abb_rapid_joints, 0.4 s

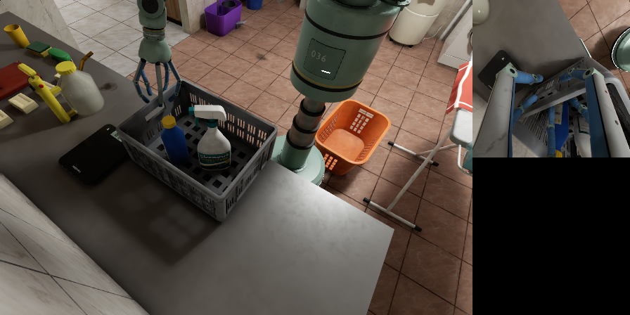R joints 33 27 6 8 9 19 -139, 573 -389 154, 24 1 -97, -1 100 1, 64, tips 0 -38 191, 37 -12 191, 23 31 191, -22 31 192, -36 -12 192. Torso joints 345. Camera 958 184 735, -48 -31 -82, -57 82 3
MoveAbsJ [32.6,26.9,5.6,8.1,9.4,19.1,-138.7], vmax, fine, tool0;
g_MoveTo 64.1;
Set_thumb [0.0,-38.4,191.2];
Set_index [36.9,-12.0,191.4];
Set_middle [22.6,31.0,191.3];
Set_ring [-22.4,30.8,191.7];
Set_little [-35.9,-11.7,191.7];
Set_torso [345.1];

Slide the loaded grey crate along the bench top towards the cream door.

MoveAbsJ [32.4,26.5,5.5,8.8,9.2,18.5,-138.5], vmax, fine, tool0;
g_MoveTo 27.0;
Set_thumb [0.0,-18.4,191.3];
Set_index [17.4,-5.6,191.6];
Set_middle [11.1,14.9,191.4];
Set_ring [-9.7,14.4,191.8];
Set_little [-16.2,-5.2,191.9];
